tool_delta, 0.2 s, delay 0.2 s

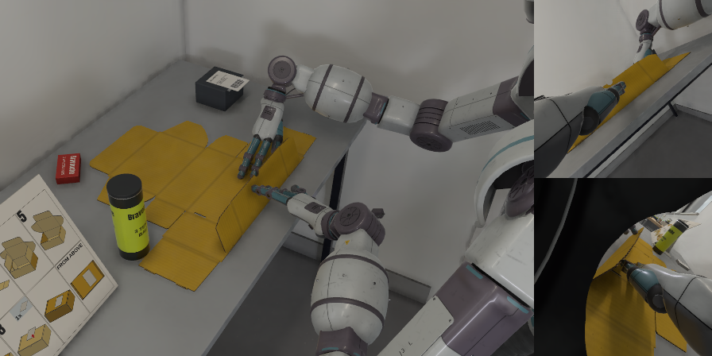R 41 1027 1291, -3 100 -4, -43 -4 -90, 35, tips 72 128 92, 37 177 119, 6 190 125. L 103 1006 987, -28 93 26, 67 38 -63, 34, tips 73 -128 92, 37 -172 126, 6 -192 123. Base. Camera 1810, 3 65 76, 100 -4 0

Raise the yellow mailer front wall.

R501496509507501500485t500501500i500499501m502481518 L501502500499500500501t500500500i500495493m499501502 B500500500
